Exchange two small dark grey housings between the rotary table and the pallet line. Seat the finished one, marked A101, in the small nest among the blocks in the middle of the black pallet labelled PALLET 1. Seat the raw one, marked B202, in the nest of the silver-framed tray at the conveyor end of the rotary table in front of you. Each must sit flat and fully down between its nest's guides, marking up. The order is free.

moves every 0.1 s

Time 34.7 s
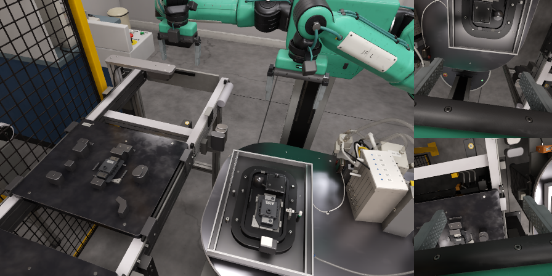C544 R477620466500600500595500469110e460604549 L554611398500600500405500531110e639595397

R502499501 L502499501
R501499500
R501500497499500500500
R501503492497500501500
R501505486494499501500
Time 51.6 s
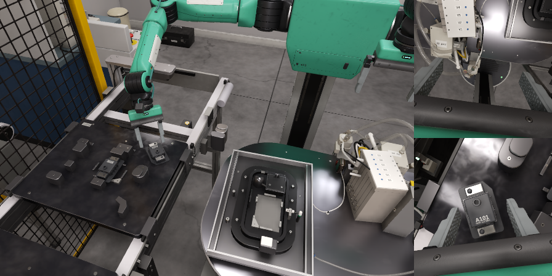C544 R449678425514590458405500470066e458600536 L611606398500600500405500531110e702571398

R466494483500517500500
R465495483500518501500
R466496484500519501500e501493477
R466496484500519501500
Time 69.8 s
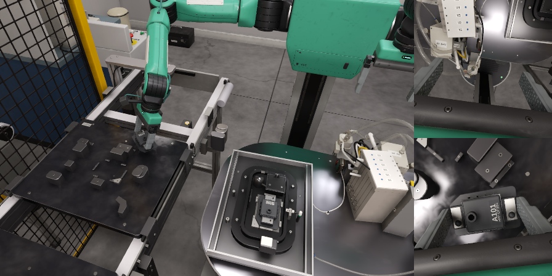C544 R439678432469593480446500584093e458599532 L611606398500600500405500531110e702571398

R490485490500489500500
R481492481500487500500
R474496473500484500500
R470497469500483501500e501496468
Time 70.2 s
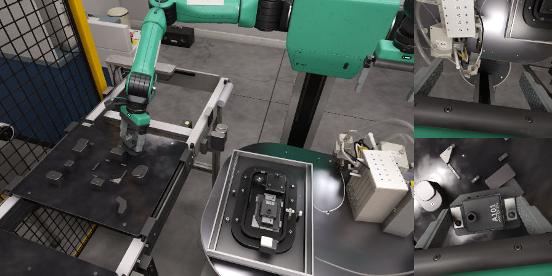C544 R429676423474593474429500570093e458598527 L611606398500600500405500531110e702571398

R469497469499483501500e502496465
R469497469499482501500
R471500470499482501500
R477505477499485500500
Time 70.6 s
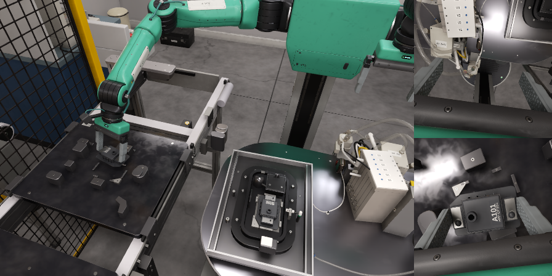C544 R416676409482593467413500548093e459598513 L611606398500600500405500531110e702571398

R485509485500488500500
R493513493500489501500
R498517498499489501500
R501517500499493500500
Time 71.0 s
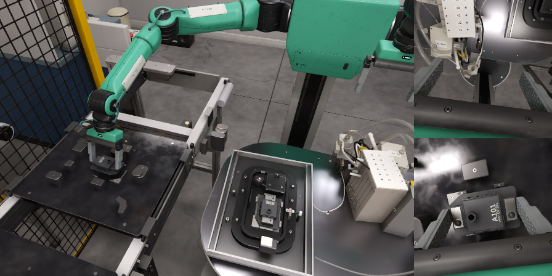C544 R412684406488593465406500533093e460604505 L611606398500600500405500531110e702571398

R503514501500496500500
R503507501
R502501501
hold
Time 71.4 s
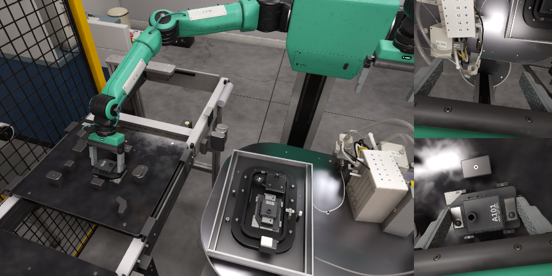C544 R413687406488593464405500531093e461606504 L611606398500600500405500531110e702571398

hold
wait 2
R501499501
R501501502
R502502502500501500500
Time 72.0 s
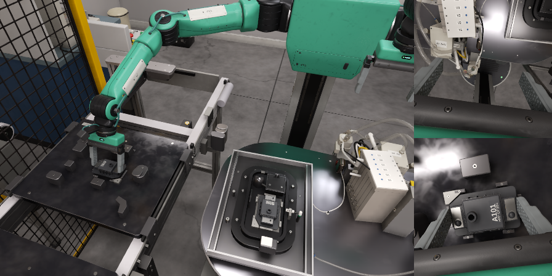C544 R413688406488593465405500531093e461606504 L611606398500600500405500531110e702571398

R501503502
R501503501
R501503501
R502503501
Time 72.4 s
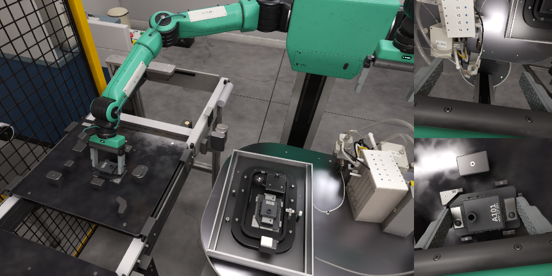C544 R412690406488593465405500532093e461607504 L611606398500600500405500531110e702571398

R502502501
R502504501
R501498501
hold
